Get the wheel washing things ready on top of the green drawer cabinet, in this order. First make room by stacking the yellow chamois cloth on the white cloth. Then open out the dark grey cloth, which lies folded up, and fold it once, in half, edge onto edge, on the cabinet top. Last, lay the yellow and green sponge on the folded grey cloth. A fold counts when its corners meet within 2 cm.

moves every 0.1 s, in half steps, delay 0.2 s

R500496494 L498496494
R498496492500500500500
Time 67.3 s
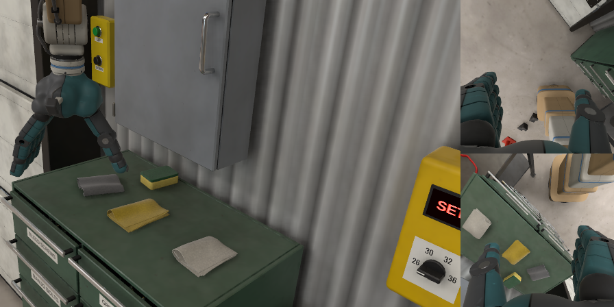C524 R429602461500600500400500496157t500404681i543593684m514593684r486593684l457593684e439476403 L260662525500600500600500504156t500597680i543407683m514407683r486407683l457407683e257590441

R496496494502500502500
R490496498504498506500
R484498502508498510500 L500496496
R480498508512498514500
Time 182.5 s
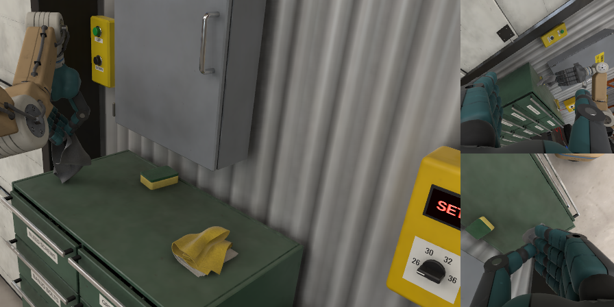C524 R401613530503598521401505490000t500484678i543505682m514505682r486506682l457505682e409579439 L287633524589503545525413457156t500596680i543407684m514407684r486407684l457407684e243591421

R506482492508532512500
R506482492508530512500
R508482494508530510500
R508482494508530510500
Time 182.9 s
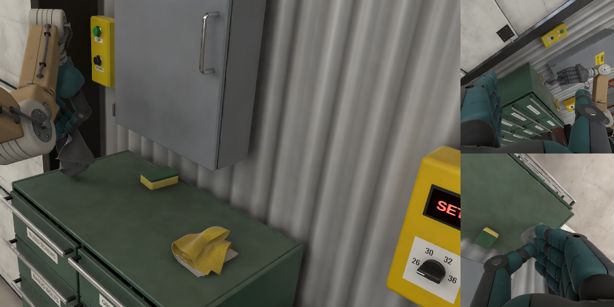C524 R403610529500596526401496514000t500484678i543505682m514505682r486506682l457505682e413580436 L287634523589503545525413457156t500596680i543407684m514407684r486407684l457407684e243591421

R506482492506530510500
R506482492506530510500
R506482494508530512500
R506482494508530512500
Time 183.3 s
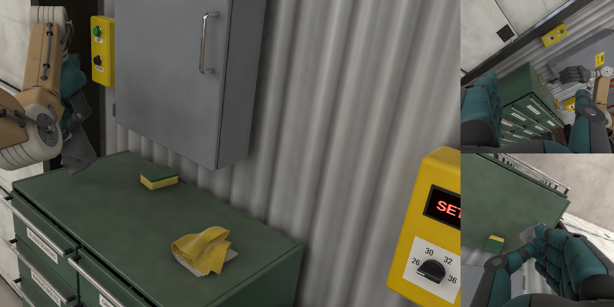C524 R404607528500595531408488536000t500484678i543505682m514505682r486506682l457505682e417581434 L288633523589503545525413457156t500596680i543407684m514407684r486407684l457407684e243591421

R506484492508530510500
R504486494508530510500
R502486496508530510500
R502486496506530510500
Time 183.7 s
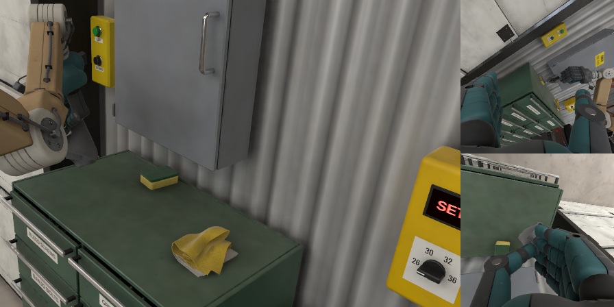C524 R406604528500593537420477556000t500484678i543505682m514505682r486506682l457505682e420582431 L288633523589503545525413457156t500596680i543407684m514407684r486407684l457407684e243591421

R502488496506530512500
R502488496504528514500
R502490496502526518500
R502490498500524522500
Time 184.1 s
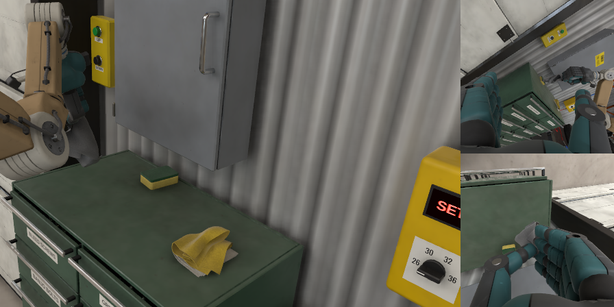C524 R406602528501591542437468571000t500484678i543505682m514505682r486506682l457505682e421583429 L287633523589503545525413457156t500596680i543407684m514407684r486407684l457407684e243591421

R502492498498522524500
R500490500498522524500
R498490500498522524500
R498492500498522524500
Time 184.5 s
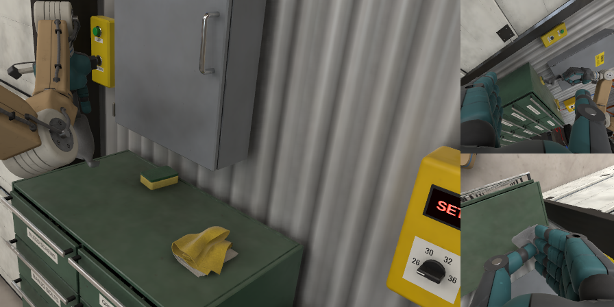C524 R407601528494591541457460581000t500484678i543505682m514505682r486506682l457505682e425581429 L288633523589503545525413457156t500596680i543407684m514407684r486407684l457407684e243591421

R498494500498522524500
R498496500498522526500
R496496500498522526500
R496498500498522524500
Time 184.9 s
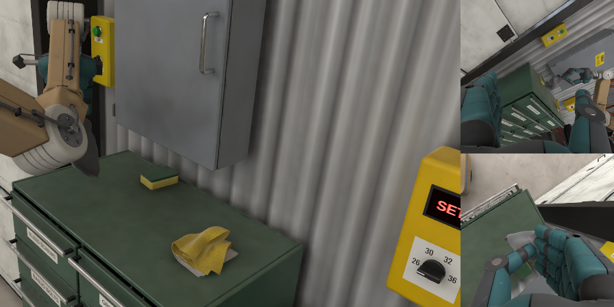C524 R406600529484590541480456587000t500484678i543505682m514505682r486506682l457505682e429579428 L288633523589503545525413457156t500596680i543407684m514407684r486407684l457407684e243591421

R496498500498522524500
R496498500498522524500
R498496500498522524500
R498496500498522524500
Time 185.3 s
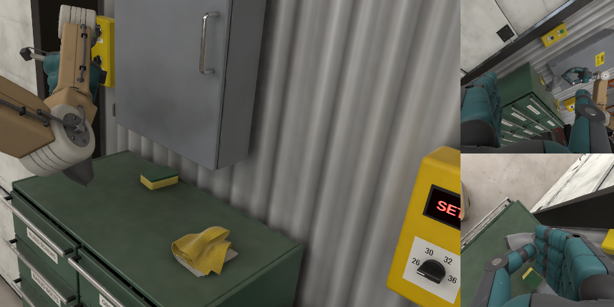C524 R405600529475587543503456590000t500484678i543505682m514506682r486506682l457505682e433578426 L288633523589503545525413457156t500596680i543407684m514407684r486407684l457407684e243591421

R496496500500522524500
R496496500500522524500
R494496498498524526500
R494496500498524526500
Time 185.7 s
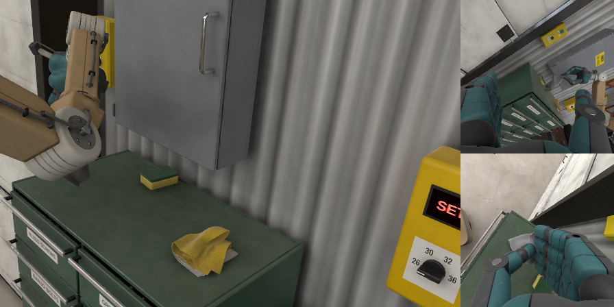C524 R405600530466581547529461588000t500484678i543505682m514506682r486506682l457505682e437578422 L288633523589503545525413457156t500596680i543407684m514407684r486407684l457407684e243591421

R494498500498522524500
R494496500498522524500
R494496500498522524500
R496498498498522524500
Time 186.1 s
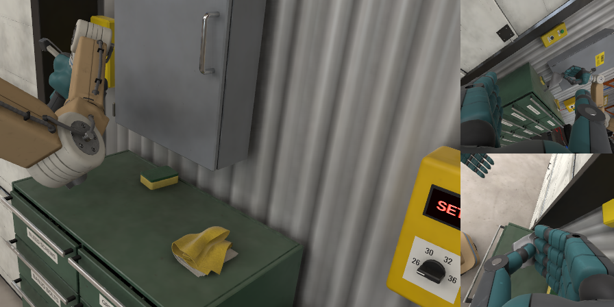C524 R404600531459575552551471581000t500484678i543506682m514506682r486506682l457505682e439579418 L288633523589503545525413457156t500596680i543407684m514407684r486407684l457407684e243591421

R496496498500522524500
R496496498500522524500
R494496498498518520500
R496498498498510510500
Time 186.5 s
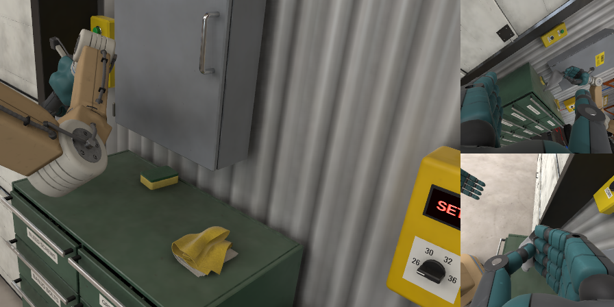C524 R403600531456568558568483572000t500484678i543506682m514506682r486506682l457505682e441581414 L288633523589503545525413457156t500596680i543407684m514407684r486407684l457407684e243591421

hold
R498496498502500500500
hold
hold
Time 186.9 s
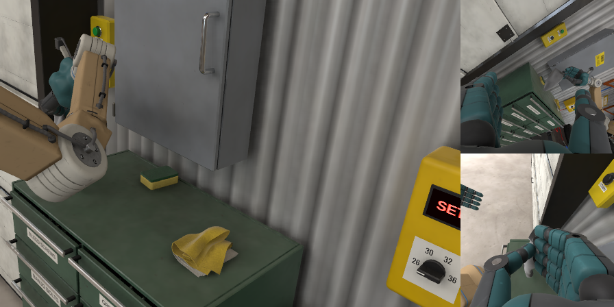C524 R403600532455567559572487569000t500484678i543506682m514506682r486506682l457505682e441581413 L288633523589503545525413457156t500596680i543407684m514407684r486407684l457407684e243591421

hold
hold
hold
hold
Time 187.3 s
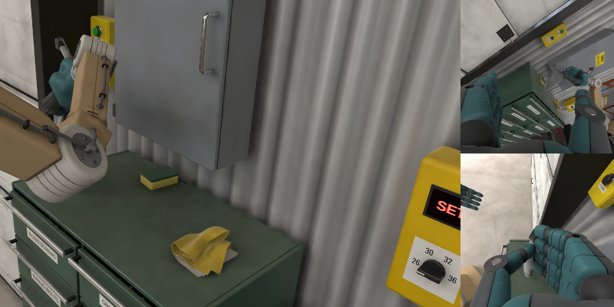C524 R403600532455566560572487569000t500484678i543506682m514506682r486506682l457505682e441581413 L288633523589503545525413457156t500596680i543407684m514407684r486407684l457407684e243591421

hold
hold
hold
hold
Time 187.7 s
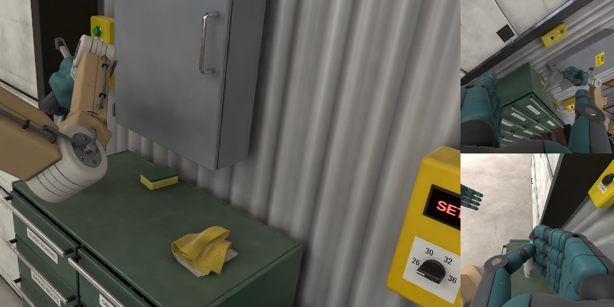C524 R403600532455566560572487569000t500484678i543506682m514506682r486506682l457505682e441581413 L288633523589503545525413457156t500596680i543407684m514407684r486407684l457407684e243591421

hold
R504506522502506496500
R510516548504512492500
R510520556504514490500
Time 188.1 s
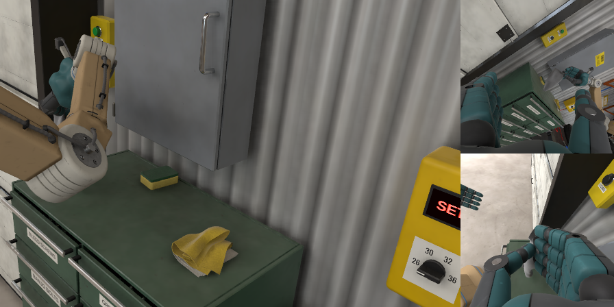C524 R403601532456566560572486568000t500484678i543506682m514506682r486506682l457505682e441581413 L288633523589503545525413457156t500596680i543407684m514407684r486407684l457407684e243591421

R510520552504514490500
R510524532506514490500
R510528510506514490500
R510532484504512492500
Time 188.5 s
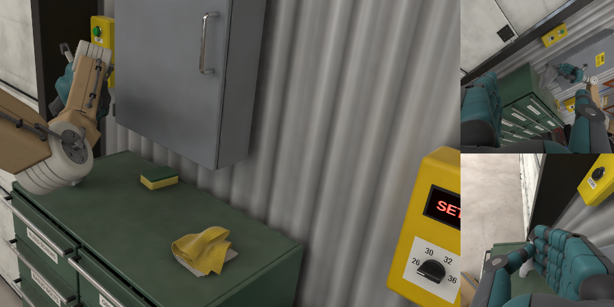C524 R406606545466567566577480561000t500484678i543506682m514506682r486506682l457505682e434583420 L288634524589503546525413457156t500596680i543407684m514407684r486407684l457407684e243591421

R508534466504510492500
R508536458504510494500 L500494494
R506534458502510494500
R506530456
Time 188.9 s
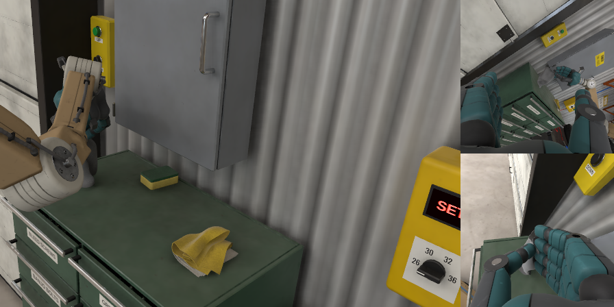C524 R409615540476567571581473552000t500484678i543506682m514506682r486506682l457505682e431590412 L288633523589503545525413457156t500596680i543407684m514407684r486407684l457407684e243591421

R506528452500504498500
R508528448500506500500
R508528448500506500500
R508530448500504500500
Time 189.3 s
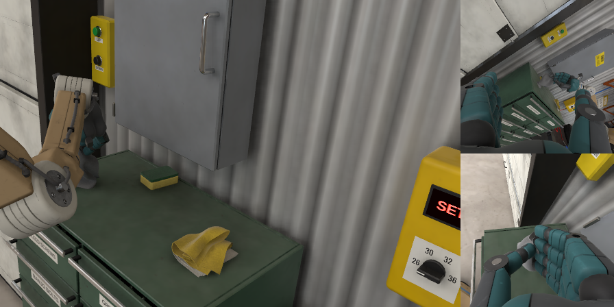C524 R411622530481567572583471548000t500484678i543506682m514506682r486506682l457505682e432595401 L288634524589503545525413457156t500596680i543407684m514407684r486407684l457407684e243591421

R508532450500504498500
R508530450500506498500
R508526450
R510524448500504500500
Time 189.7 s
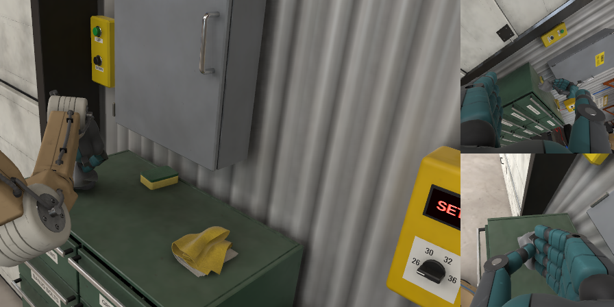C524 R413629521484567573584471546000t500484678i543506682m514506682r486506682l457505682e432597392 L288633523589503545525413457156t500596680i543407684m514407684r486407684l457407684e243591421

R510524446
R510524444500502500500
R510522444500502500500
R510522444500504500500
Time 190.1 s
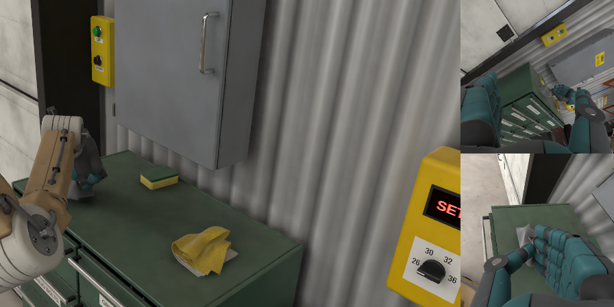C524 R415635510486567573585471543000t500484678i543506682m514506682r486506682l457505682e433599380 L288633523589503545525413457156t500596680i543407684m514407684r486407684l457407684e243591422

R510522444500504500500
R508520446
R508518448500502500500
R504510468500502500500
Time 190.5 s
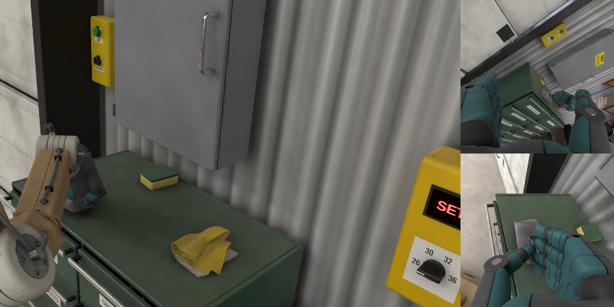C524 R418641496488567573586471541000t500484678i543506682m514506682r486506682l457505682e435599365 L288633523589503545525413457156t500596680i543407684m514407684r486407684l457407684e243591422

hold
hold
hold
hold
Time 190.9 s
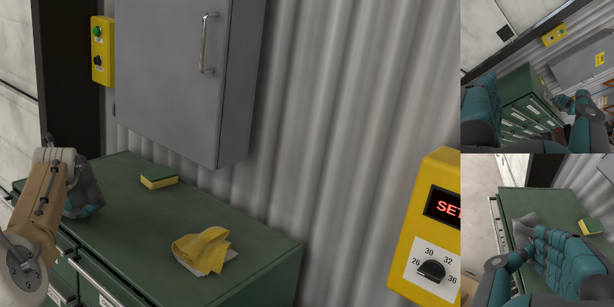C524 R419643493488567574587471540000t500484678i543506682m514506682r486506682l457505682e435598361 L288633523589503545525413457156t500596680i543407684m514407684r486407684l457407684e243591422

R494472506500494502500
R492452518498488506500
R490440524498484506500
R492442524498484506500
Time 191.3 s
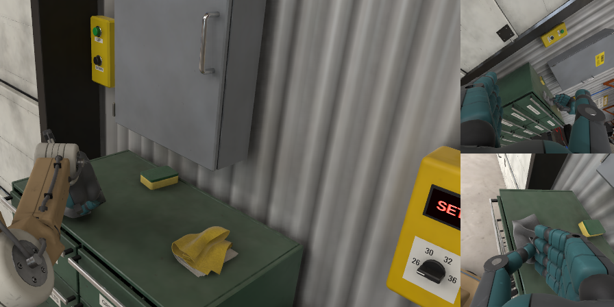C524 R418639494485567573586472543000t500484678i543506682m514506682r486506682l457505682e437597362 L288633523589503545525413457156t500596680i543407684m514407684r486407684l457407684e243591422

R490442524498486508500
R490442522498486506500
R490438522500484502500
R490436522504484500500
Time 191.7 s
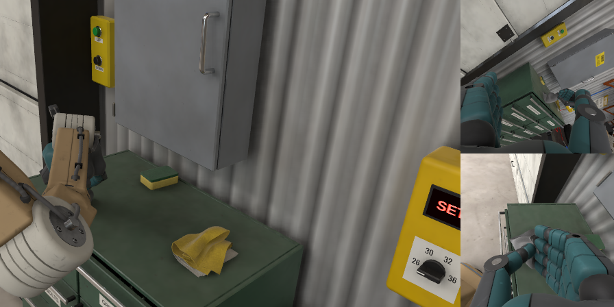C524 R416628500474567569582477553000t500484678i543506682m514506682r486506682l457505682e446590370 L288633524589503545525413457156t500596680i543407684m514407684r486407684l457407684e243591422

R490436522508486496500
R490436520512488490500
R492436518514488488500
R494440516514488488500
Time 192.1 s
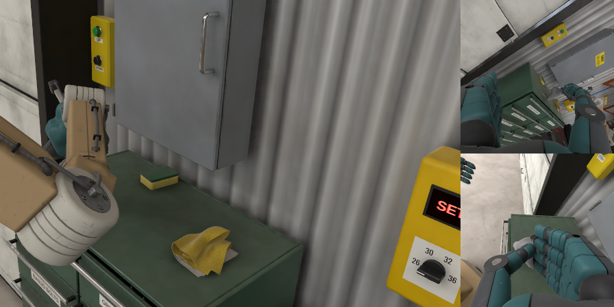C524 R414613506468565569574472561000t500484678i543506682m514506682r486506682l457505682e454582379 L288633523589503545525413457156t500596680i543407684m514407684r486407684l457407684e243591422

R496448514516490486500
R496462508520494482500
R496480502524496478500
R496494496526498476500
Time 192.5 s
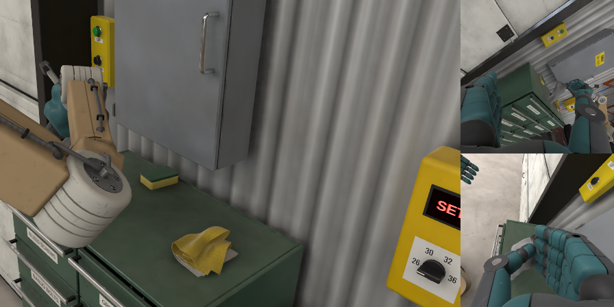C524 R414603509469561573566459562000t500484678i543506682m514506682r486506682l457505682e457578382 L288633523589503545525413457156t500596680i543407684m514407684r486407684l457407684e243591422

R496498496526500476500
R496498496526502478500
R496498496526502478500
R496498494526500476500
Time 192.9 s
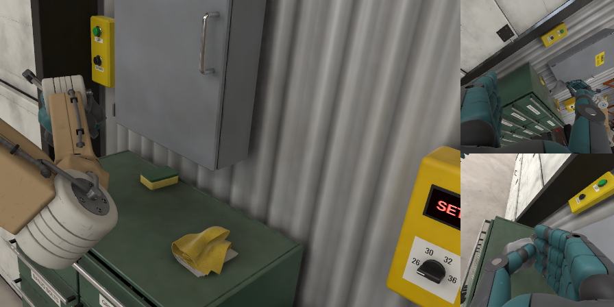C524 R413602509479549584555435552000t500484678i543506682m514506682r486506682l457505682e451585375 L288633523589503545525413457156t500596680i543407684m514407684r486407684l457407684e243591422

R498498494526500476500
R498500496524500478500
R498498496516500486500
hold
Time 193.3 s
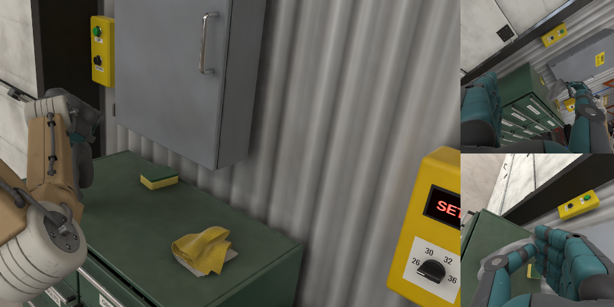C524 R413602509485537592544419540000t500484678i543506682m514506682r486506682l457505682e445592370 L288633523589503545525413457156t500596680i543407684m514407684r486407684l457407684e243591422

R498496498500502500500
hold
hold
R498496496
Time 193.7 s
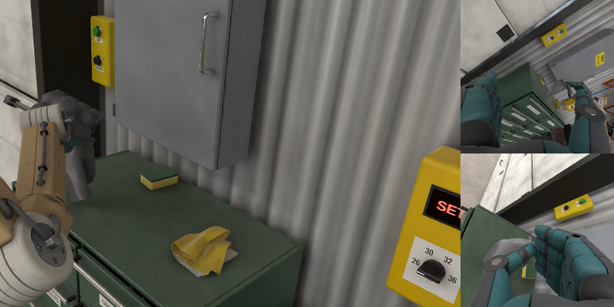C524 R413602509487534593541416536000t500484678i543506682m514506682r486506682l457505682e441595367 L288633523589503545525413457156t500596680i543407684m514407684r486407684l457407684e243591422

hold
hold
hold
hold
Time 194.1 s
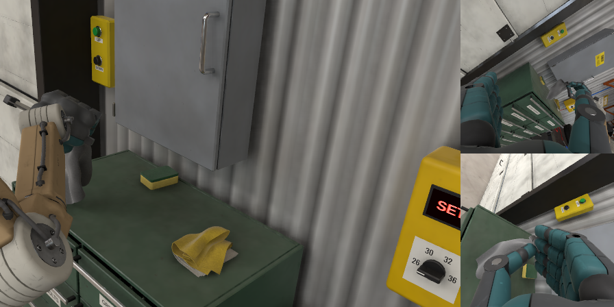C524 R413602509487534593541416536000t500484678i543506682m514506682r486506682l457505682e441595367 L288633523589503545525413457156t500596680i543407684m514407684r486407684l457407684e243591422

hold
hold
hold
hold
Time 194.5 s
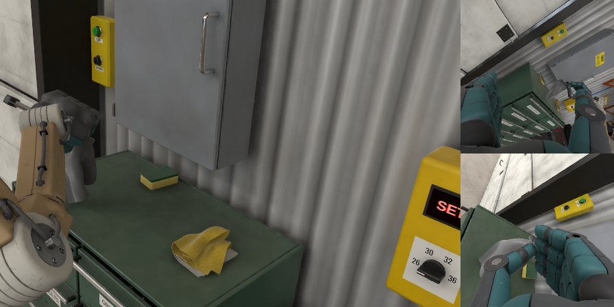C524 R413603509487534593541416536000t500484678i543506682m514506682r486506682l457505682e441595367 L288633523589503545525413457156t500596680i543407684m514407684r486407684l457407684e243591422

hold
hold
hold
hold
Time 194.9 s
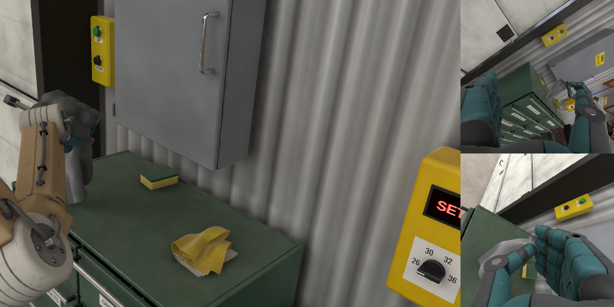C524 R413603509487534593541416536000t500484678i543506682m514506682r486506682l457505682e441595367 L288633523589503545525413457156t500596680i543407684m514407684r486407684l457407684e243591422

hold
hold
hold
hold
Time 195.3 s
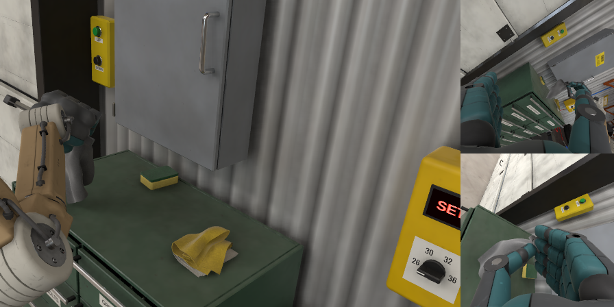C524 R413603509487534593541416536000t500484678i543506682m514506682r486506682l457505682e441595367 L288633523589503545525413457156t500596680i543407684m514407684r486407684l457407684e243591422

hold
hold
hold
hold
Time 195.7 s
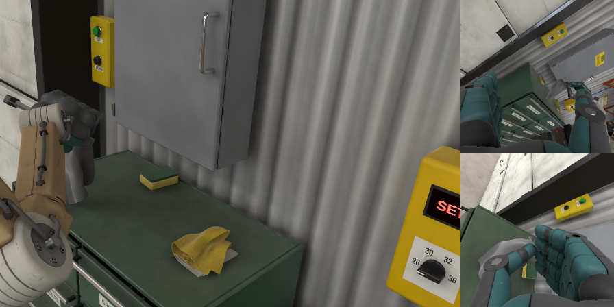C524 R413603509487534593541416536000t500484678i543506682m514506682r486506682l457505682e441595367 L288633523589503545525413457156t500596680i543407684m514407684r486407684l457407684e243591422

hold
hold
hold
R506486518490500510500
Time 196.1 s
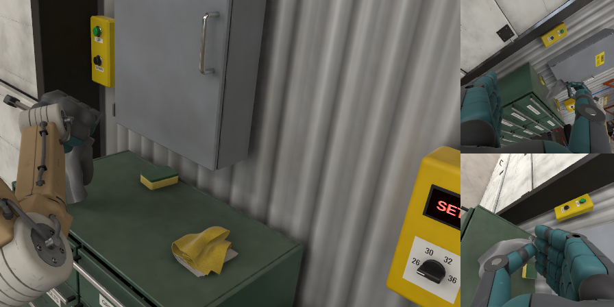C524 R413603509487534593541416536000t500484678i543506682m514506682r486506682l457505682e441595367 L288633523589503545525413457156t500596680i543407684m514407684r486407684l457407684e243591422

R514474540482500520500
R516470552478498522500
R518476550476500522500
R518480550480500518500
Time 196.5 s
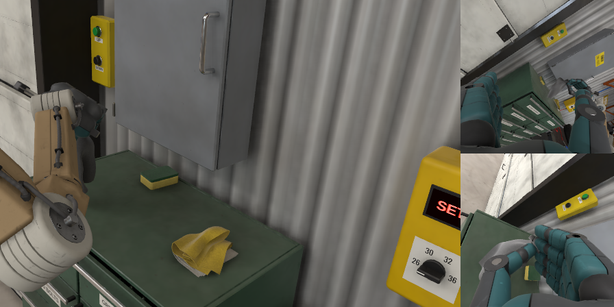C524 R415599516482542589550426545000t500484678i543506682m514506682r486506682l457505682e448588378 L288633523589503546525413457156t500596680i543407684m514407684r486407684l457407684e243591422

R518486552486500512500
R518490554490500510500
R520494558490500510500
R522496560490500510500
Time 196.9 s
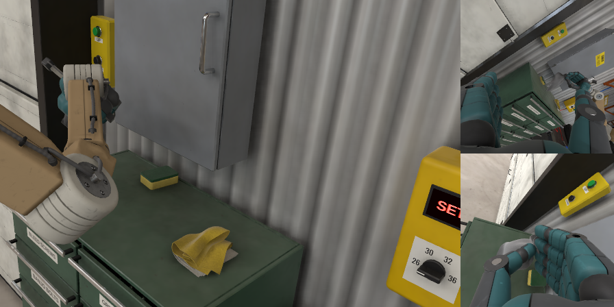C524 R420597529477551583558438554000t500484678i543506682m514506682r486506682l457505682e450583393 L288634523589503546525413457156t500596680i543407684m514407684r486407684l457407684e243591421

R520500554490500508500
R510514526494500504500
R498528494498502502500
R490532470502502498500
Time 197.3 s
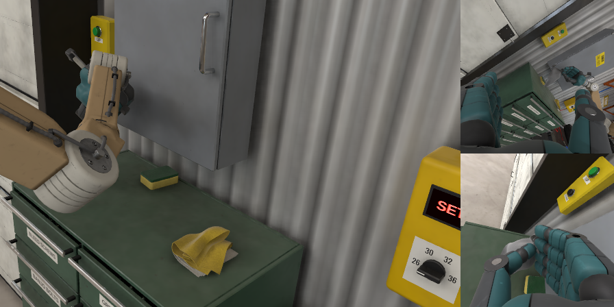C524 R424598540473555579561446558000t500484678i543506682m514506682r486506682l457505682e447580404 L288634524589503546525413457156t500596680i543407684m514407684r486407684l457407684e243591421

R484522460504502496500
R482516454506500494500 L498494494
R480510452506500494500
R480510452506500494500
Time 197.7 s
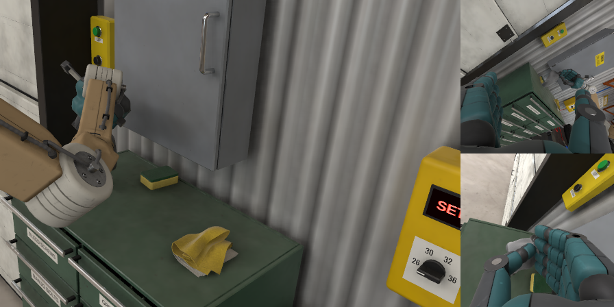C524 R421605532475554581560444556000t500484678i543506682m514506682r486506682l457505682e446585397 L288633523589503545525413457156t500596680i543407684m514407684r486407684l457407684e243591421

R480512452506500494500
R480518454508500494500
R480522456510500492500
R482522456510500490500
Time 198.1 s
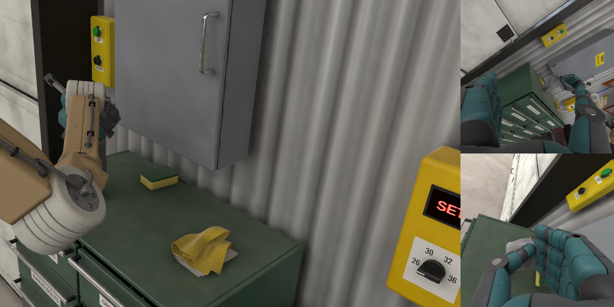C524 R418608524477551583558439554000t500484678i543506682m514506682r486506682l457505682e446588389 L288633524589503545525413457156t500596680i543407684m514407684r486407684l457407684e243591422

R482520456510500490500
R484522454510500492500
R484526456508500492500
R484530458508498492500
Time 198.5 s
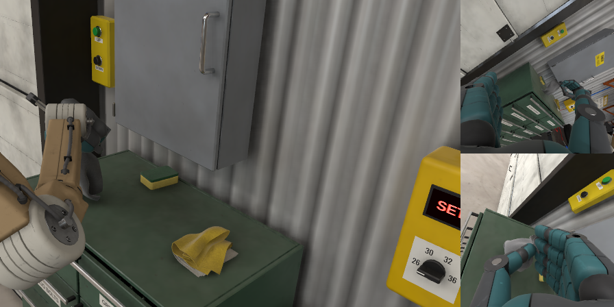C524 R414614513481545587553430548000t500484678i543506682m514506682r486506682l457505682e441595374 L288633523589503545525413457156t500596680i543407684m514407684r486407684l457407684e243591422

R484534462508500492500
R484534464508500492500
R482534464508500492500
R484536464508500494500
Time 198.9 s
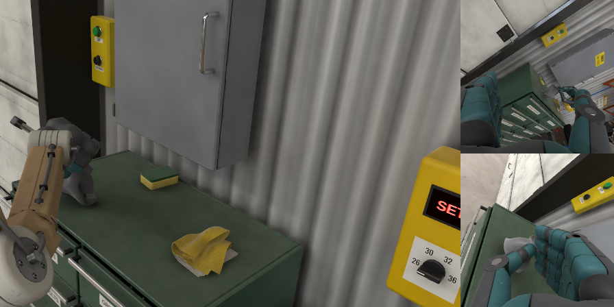C524 R411622505484541590548424544000t500484678i543506682m514506682r486506682l457505682e432600363 L288633523589503545525413457156t500596680i543407684m514407684r486407684l457407684e243591422

R488538464508500494500
R490540468508500492500
R488542470508500492500
R486542472508500494500
